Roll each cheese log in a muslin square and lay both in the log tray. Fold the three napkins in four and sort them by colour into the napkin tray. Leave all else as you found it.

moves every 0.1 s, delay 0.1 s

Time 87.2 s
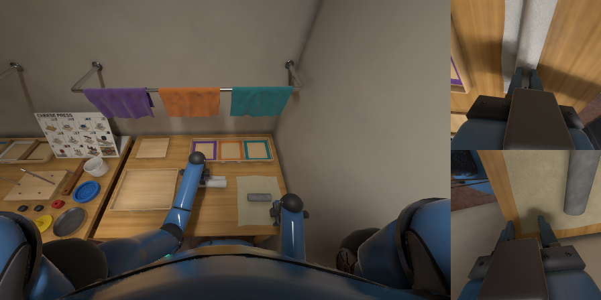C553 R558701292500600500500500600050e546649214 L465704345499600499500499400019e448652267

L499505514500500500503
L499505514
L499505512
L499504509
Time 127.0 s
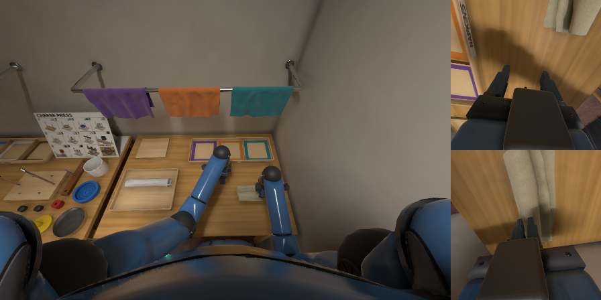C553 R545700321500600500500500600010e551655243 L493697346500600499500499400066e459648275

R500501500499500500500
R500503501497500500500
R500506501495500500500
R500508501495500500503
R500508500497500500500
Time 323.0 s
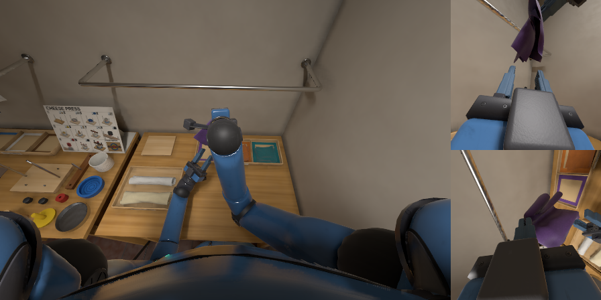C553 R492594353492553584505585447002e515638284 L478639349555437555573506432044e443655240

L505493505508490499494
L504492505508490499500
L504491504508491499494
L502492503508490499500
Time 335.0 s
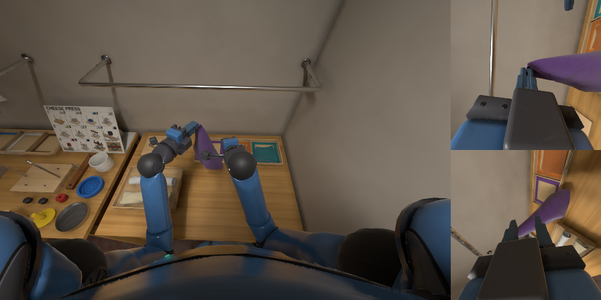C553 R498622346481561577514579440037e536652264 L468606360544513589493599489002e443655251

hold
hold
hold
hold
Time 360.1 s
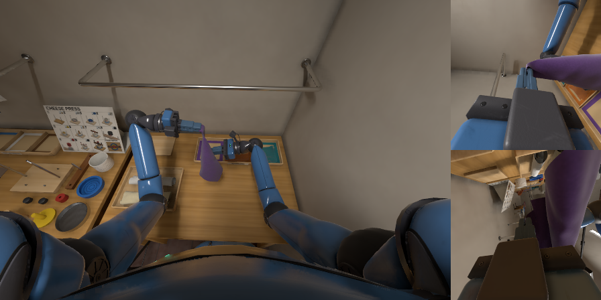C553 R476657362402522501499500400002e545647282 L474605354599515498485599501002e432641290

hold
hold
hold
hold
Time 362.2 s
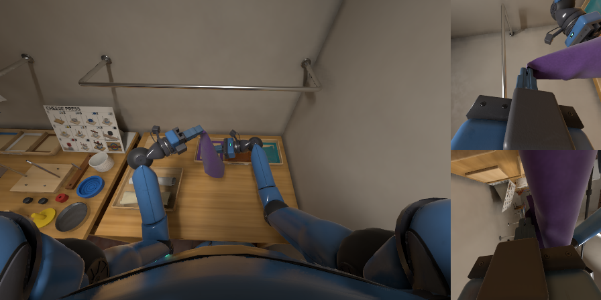C553 R476657364402522501499501400002e545646284 L474607354576504564477595521002e440654256

R501499501 L500502500508486505500
R501499501 L500502500508487507500
R500500501501500500500 L500502500508488508500
R500500501 L500502500508489509500
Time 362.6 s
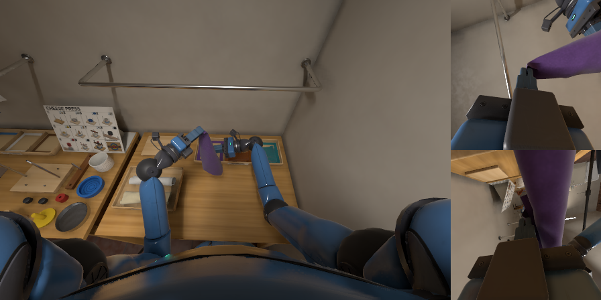C553 R476657365402522501500502400002e545646285 L474608354559501581462588527002e443655243

R501499501 L500502500508489510500
R501499501501500499500 L500501500508489511500
R501499501 L500502500508490511500
R501499501501499500500 L500502500508491511500
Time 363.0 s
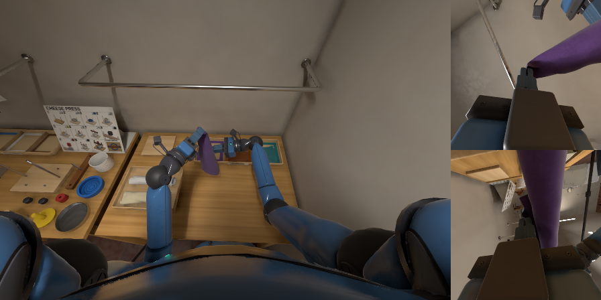C553 R477657365403523501500503400002e545646285 L474609354545499589443577529002e443655236

L500501500508492512500
R500500501501499500500 L500501500509492512500
R500500501 L501502500509493511500
R501499501501500500500 L501502500510493511500
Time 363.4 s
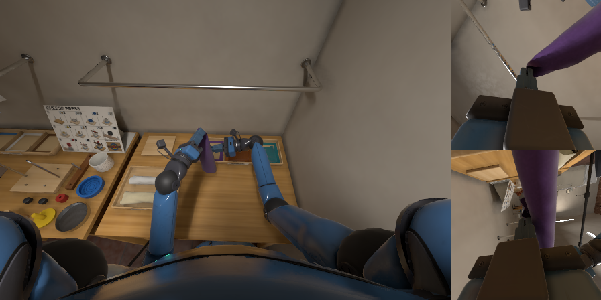C553 R477657366403522500501504400002e545645286 L474609354535494593428562531002e441654232

R502499501502500500500 L500502500511493512500
L500503500511494511500
R501500500501499500500 L500503500511494510500
R501500500501499499500 L501503500512495509500
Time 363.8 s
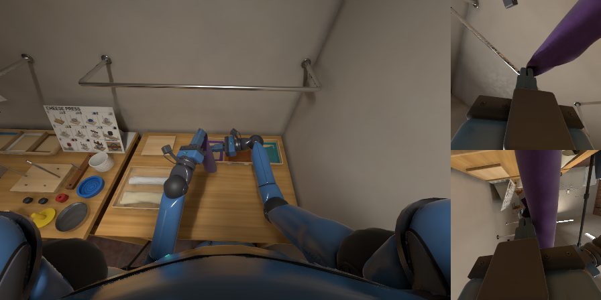C553 R477656366403522500502506400002e545645287 L474611354527484595415543532002e439654229

R501499501502499499500 L501502500513496508500
R501499501 L500502500513498503500
R501499501501499500500 L501502499513500498500
R501499501502499500500 L501502499513500497500
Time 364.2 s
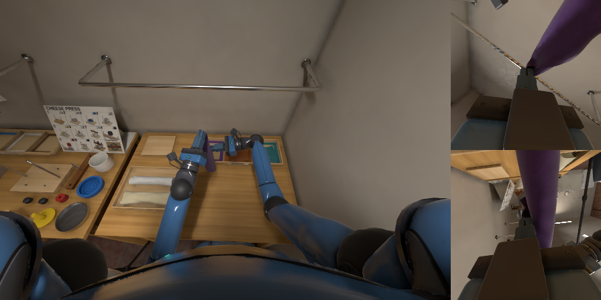C553 R478656366403523499503508400002e545645287 L475612354525467591412532536002e439654227

L501502499513500497500
R501499500502499500500 L501502498514499498500
R502499500502499499500 L501502497515499501500
R502499500503499499500 L501502496515498505500
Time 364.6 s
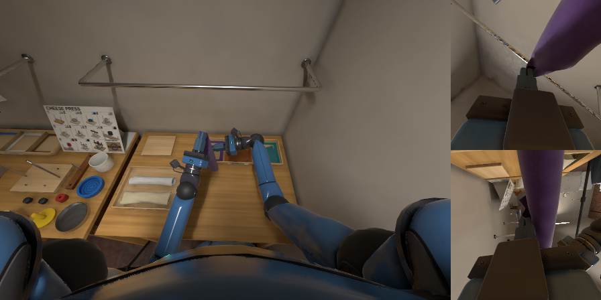C553 R478656367403524498504511401002e545644288 L475613353524448582413525541002e439654229

R502499500503499500500 L502502495514497509500
R502499500504498500500 L503502494512496511500
R502499500505498499500 L503502494511497511500
R501499500504498499500 L502502495508498509500
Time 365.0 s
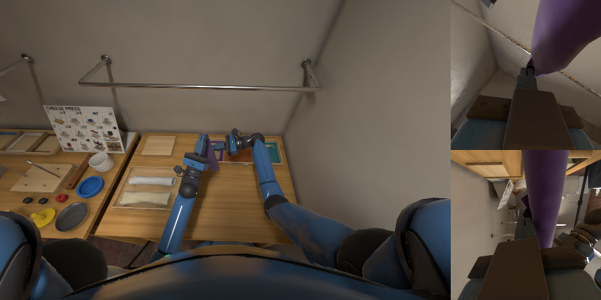C553 R479656367403525498507517402002e546644288 L476614351528437572408504540002e440654231

R500499500 L502502496505499506500
R500499500501499500500
L500500500501500501500
L500500500
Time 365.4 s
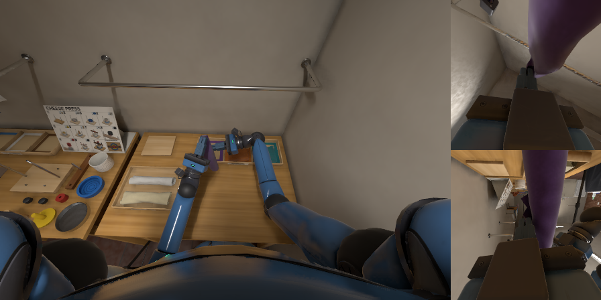C553 R479655367403525497508519402002e546644289 L477615350531435569408497539002e441654231

hold
hold
hold
hold
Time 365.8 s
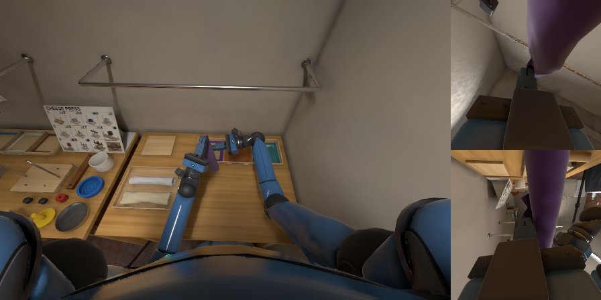C553 R479655367403525497508519402002e546644289 L477615350531435569408497539002e441654231

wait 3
R501500500501500499500 L501500498501499502500
R501499500502499499500 L501501496503499505500
R501498500504498499500 L502502493507499509500
R502498500506497499500 L504503491509498513500
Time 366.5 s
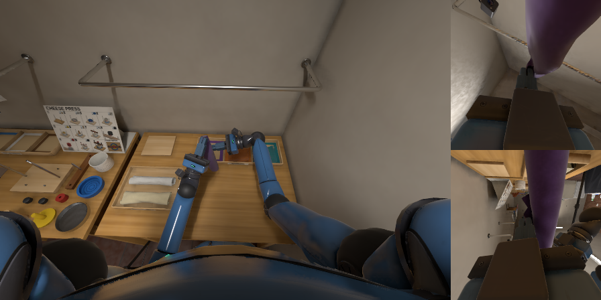C553 R480655367404526496509521403002e546643289 L477615349534435567408491538002e441654231

R503499500507497499500 L505503490509498514500
R503499500507497499500 L505504490508498514500
R503498500507497499500 L505505489508498514500
R503497500507497499500 L505504489508498514500
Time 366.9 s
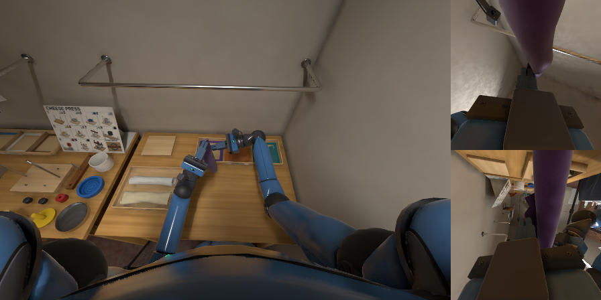C553 R481655367404528495514531406002e546643290 L479617344546435560411467532002e442654230

R503497500507497499500 L505504488507499514500
R503497500507497498500 L505504488507499515500
R504497499508496498500 L506505488508500515500
R504497499509496499500 L506505488507500514500
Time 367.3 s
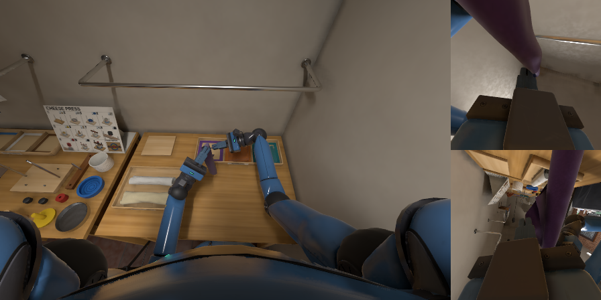C553 R482654367405531494519540411002e546642291 L481619339559440554420445525002e442654228

R505496499509496499500 L506505488507500514500
R506495498510496498500 L506504488507501514500
R506495496511495497500 L505505488507502514500
R506495496511495498500 L506506487506502515500
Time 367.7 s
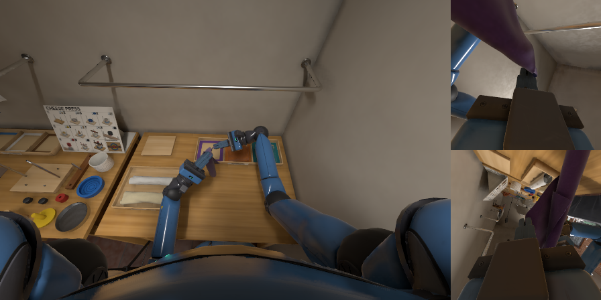C553 R484652366407535493526552419002e547642291 L484621334571448547434427519002e444654226

R507494496512494498500 L507506485506503515500
R508493495513494498500 L507506484506504516500
R508493495513494497500 L507506485506504516500
R507494495512494498500 L507506485505504515500
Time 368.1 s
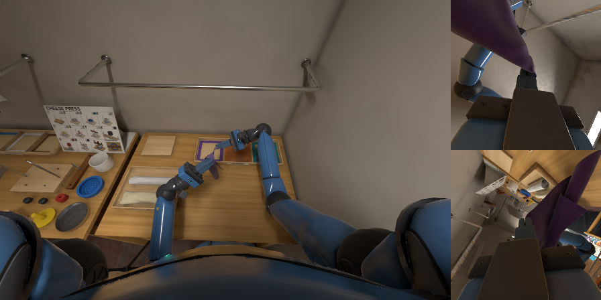C553 R488649364408539492534566433002e547643291 L487624327584462540454412514002e445653225

R507494495512494498500 L508507485504504515500
R507494496512495498500 L508508484503504515500
R507494495511495498500 L508508483503505515500
R507494494511495498500 L508508483503506515500
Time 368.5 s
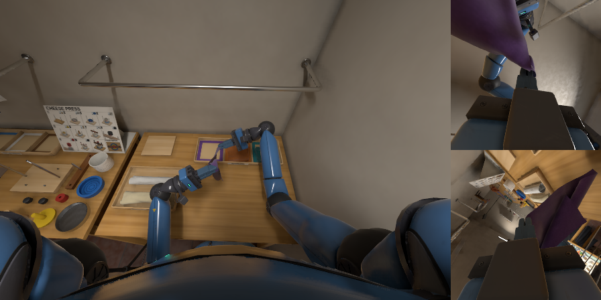C553 R491647362411544492542575449002e548643290 L490628321592480533476404511002e445653223

R507494494512494498500 L508508483502506515500
R506495494512494498500 L508508483502506515500
R506495494511495498500 L508508483502507515500
R506495494510496498500 L507507484501506513500
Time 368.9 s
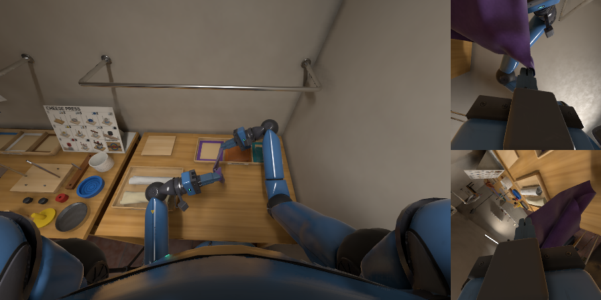C553 R494644360413548493548581466002e549644288 L494631313597501524499400509002e445653223

R505495496508496498500 L505506488501505511500
R504497497506497499500 L504504491501504508500
L502502495
L501501499500501501500
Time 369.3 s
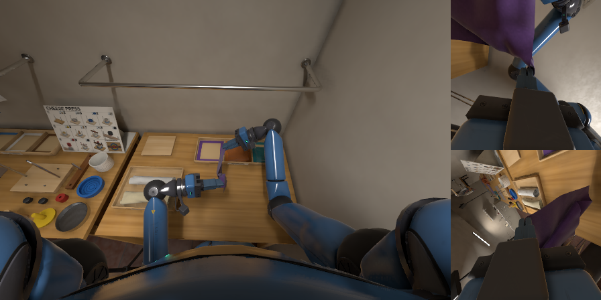C553 R496643358414551494551583478002e549645288 L496634308597515517514401507002e445653224

hold
L500499500
hold
hold
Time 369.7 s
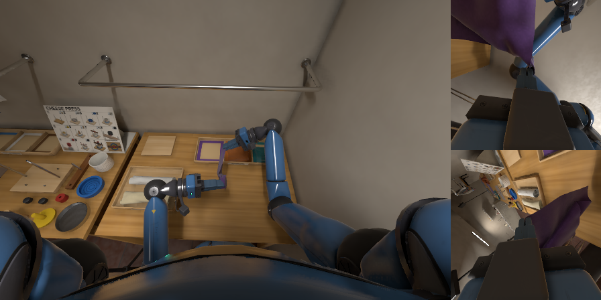C553 R496643358414551494551583478002e549645288 L496634308597515517514401507002e445653224

hold
hold
hold
hold
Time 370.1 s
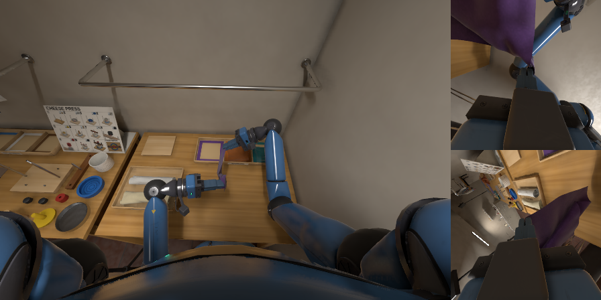C553 R496643358414551494551583478002e549645288 L496634308597515517514401507002e444653224

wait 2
R500499500501499499500 L501501499500500502500
R501498500502499499500 L502502498500501504500
R502498500503499499500 L503503497500503507500
R504498501505498499500 L505504496500503510500
R504497501505497498500 L506504496500503512500
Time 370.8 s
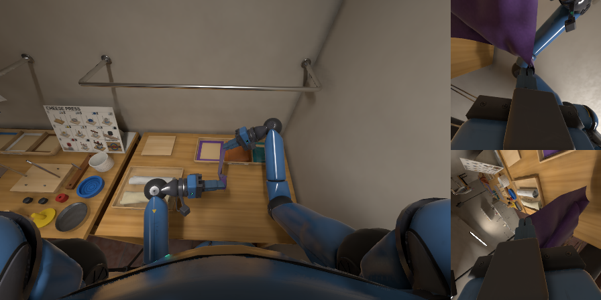C553 R496642358415552494552583481002e549644288 L497635307596523514522403506002e444654226

R504497501505498498500 L505505495500504512500
R504497501505498498500 L504505495500504512500
R504498501505497498500 L504505495500504513500
R504497501506497498500 L505504495500504513500
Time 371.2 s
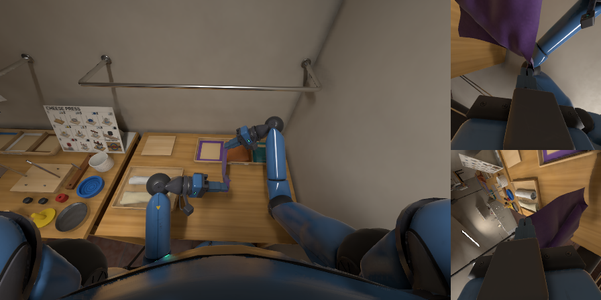C553 R498641359417555496555583490002e549644289 L499637305591540509540408505002e442655232

R504498501506498498500 L505504495499504512500
R504498501505498498500 L504504495499504512500
R504498501504498499500 L503504496500504511500
R503498501503498499500 L503503497500503508500
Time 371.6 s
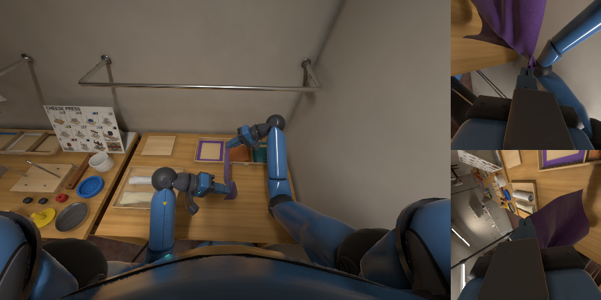C553 R500640359418558497558582498002e550644290 L501639303583556504556417502002e443655240

R501499500502499499500 L502502498500502505500
R500499500
R500499500501500500500
hold
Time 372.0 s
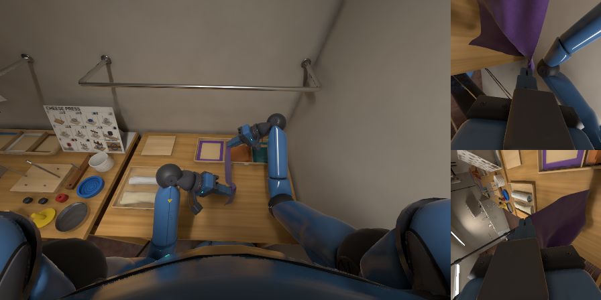C553 R500640359419559498559581501002e550643290 L502640302579561502561421501002e443655241

hold
hold
hold
hold
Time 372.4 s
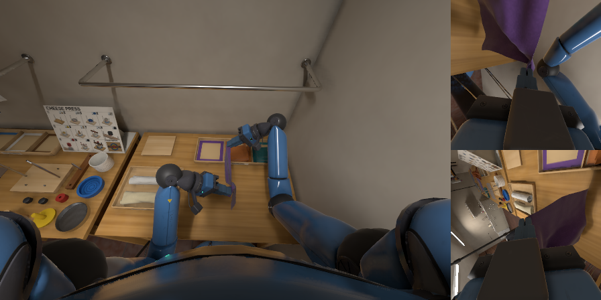C553 R500640359419558498558581502002e550643290 L502640303579561502561421501002e443655241

hold
hold
hold
hold
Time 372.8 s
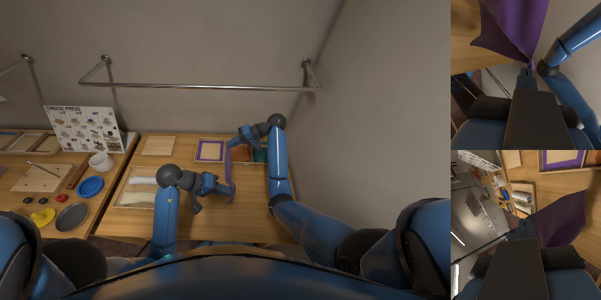C553 R500640359419558498558581502002e550643290 L502640303579561502561421501002e443655241

hold
hold
hold
hold
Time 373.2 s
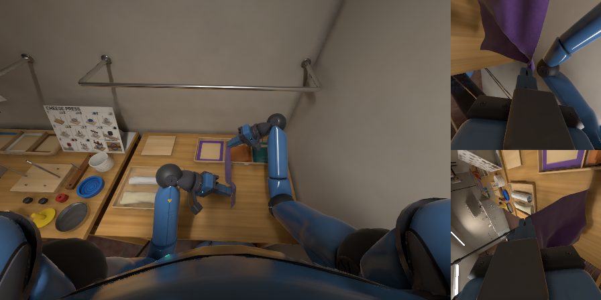C553 R500640359419558498558581502002e550643290 L502640303579561502561421501002e443655241

hold
hold
hold
hold
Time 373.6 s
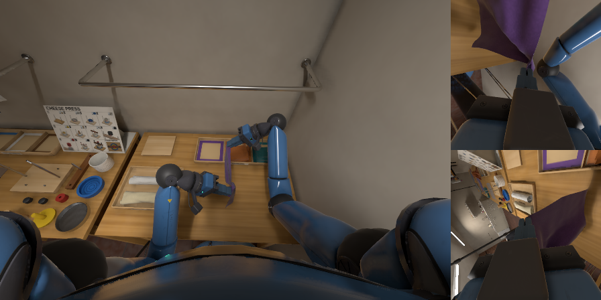C553 R500640359419558498558581502002e550643290 L502640303579561502561421501002e443655241

hold
hold
hold
hold
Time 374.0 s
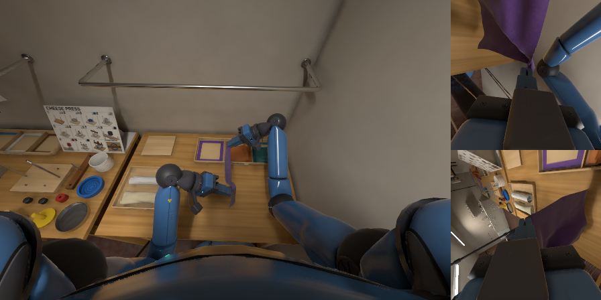C553 R500640359419558498558581502002e550643290 L502640303579561502561421501002e443655241

hold
hold
hold
hold
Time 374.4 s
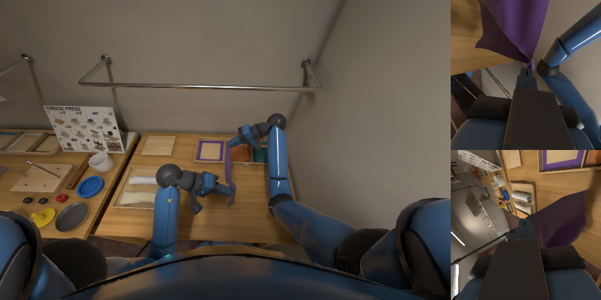C553 R500640359419558498558581502002e550643290 L502640303579561502561421501002e443655241

hold
hold
hold
hold
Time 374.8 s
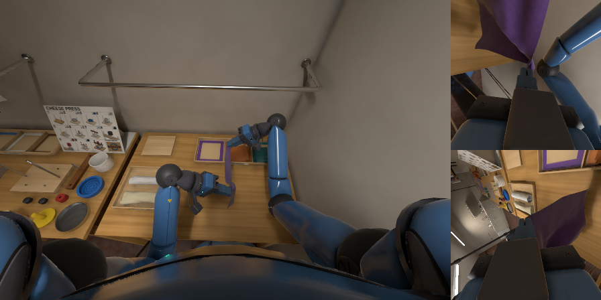C553 R500640359419558498558581502002e550643290 L502640303579561502561421501002e443655241

hold
hold
hold
hold
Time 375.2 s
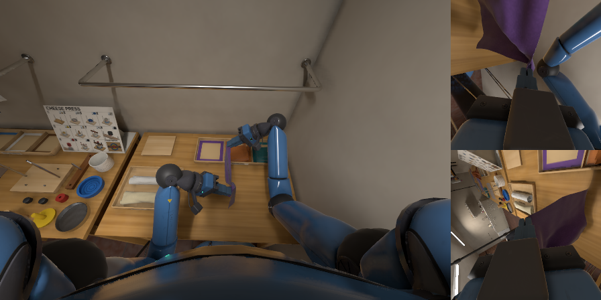C553 R500640359419558498558581502002e550643290 L502640303579561502561421501002e443655241

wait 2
R500501498 L500501501500500498500
R500502496 L500502503500500496500
R500502495 L500502504500500494500
R500502494 L500502505500500493500
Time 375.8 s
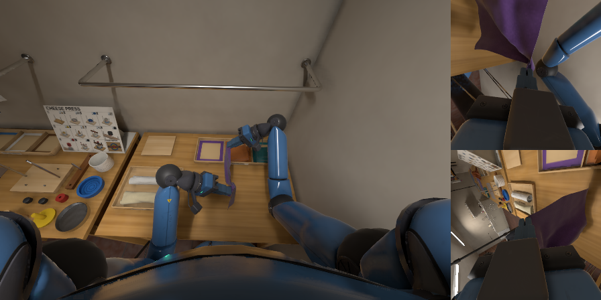C553 R500640358419558498558581502002e550644288 L502641303582558502558418501002e443655240

R500502494 L499502504501500493500
R500501496 L500502504501500495500
L500501502500500497500
R500500499
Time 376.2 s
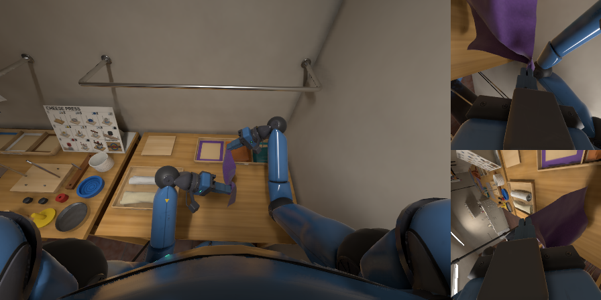C553 R501641356419558498558581502002e550645287 L502641305586550502550414500002e443655238

L500500500
hold
hold
hold
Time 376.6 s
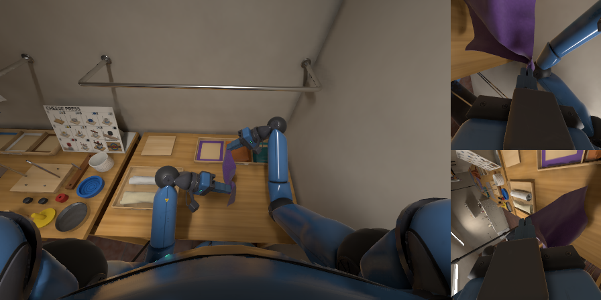C553 R500641356419558498558581502002e550645287 L502641305587550502550413501002e442655238

hold
R500500501 L500500498500500499500
R500500503 L500500496
R500501505 L500500495500500498500
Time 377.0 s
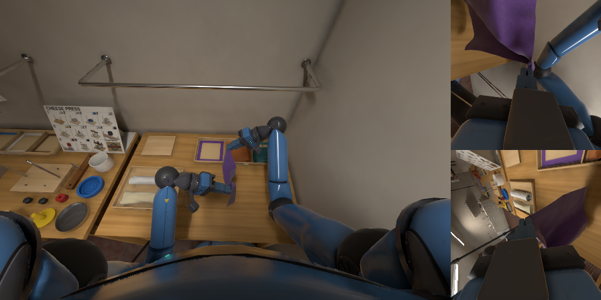C553 R500641357419558498558581501002e550645287 L502642305587549502549413501002e442655236

R500501506 L500500495500500497500
R499500506 L500500494500500497500
R499500506 L500501494500500497500
R500500505 L500501495
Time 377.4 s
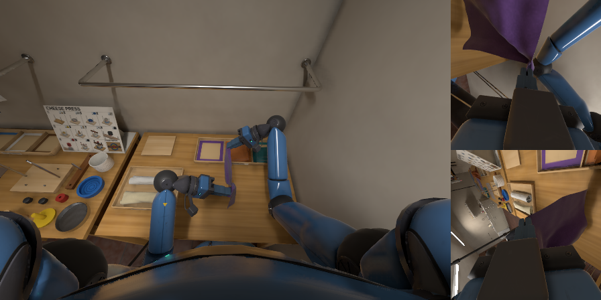C553 R500642360419558498558581502002e550644289 L502642302589545502545411501002e442654232

R500500503 L500500496500500498500
hold
R500500500
hold
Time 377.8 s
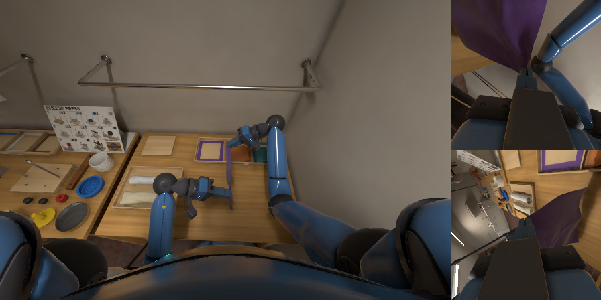C553 R500642360419558498558581502002e550643290 L502642301590544502544410501002e442654230

hold
hold
hold
hold
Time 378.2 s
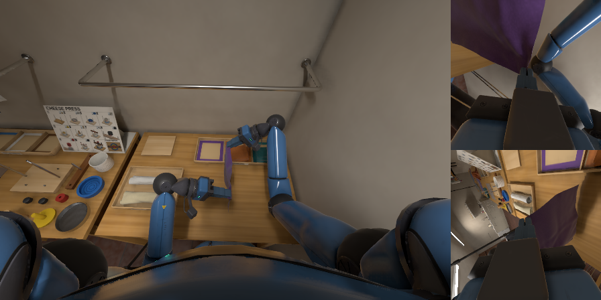C553 R500642360419558498558581502002e550643290 L502642301590544502544410501002e442654230

hold
hold
hold
hold
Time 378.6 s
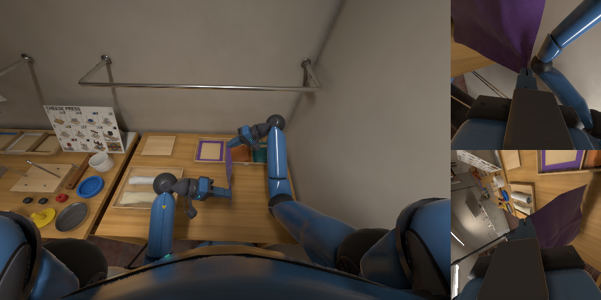C553 R500642360419558498558581502002e550643290 L502642301590544502544410501002e442654230

hold
hold
hold
hold
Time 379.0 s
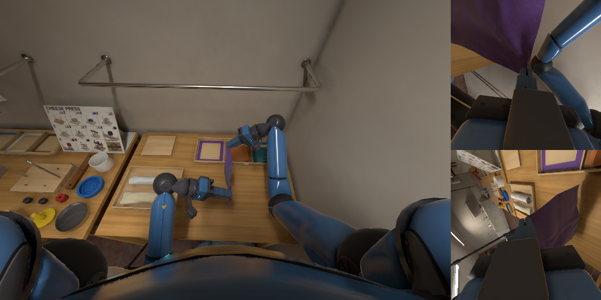C553 R500642360419558498558581502002e550643290 L502642301590544502544410501002e442654230

hold
hold
hold
hold
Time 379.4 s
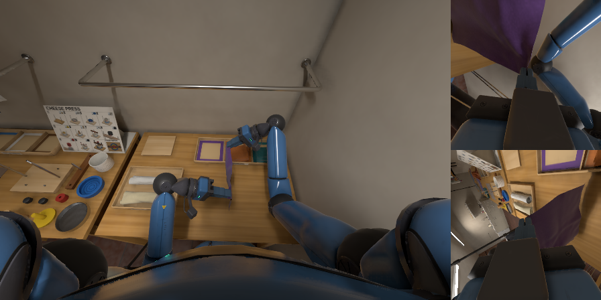C553 R500642360419558498558581502002e550643290 L502642301590544502544410501002e442654230

hold
hold
hold
hold
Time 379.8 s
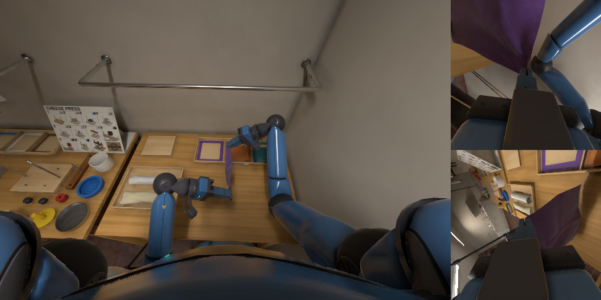C553 R500642360419558498558581502002e550643290 L502642301590544502544410501002e442654230

hold
hold
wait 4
R501501500 L502502499
R503503500 L503504499
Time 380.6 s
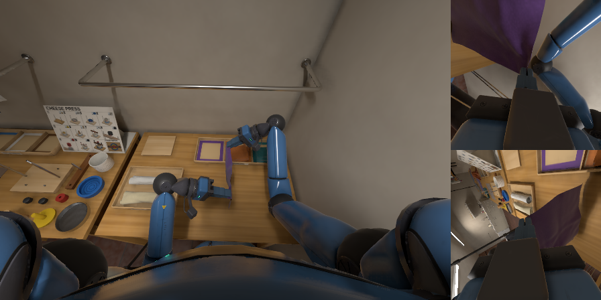C553 R500642360419558498558581502002e550643290 L502642301590544502544410501002e442654230

R507506500 L506506500500500501500
R510508500 L510507500500500502500
R515508500500500499500 L516507500500500503500
R520507500500500497500 L520507501
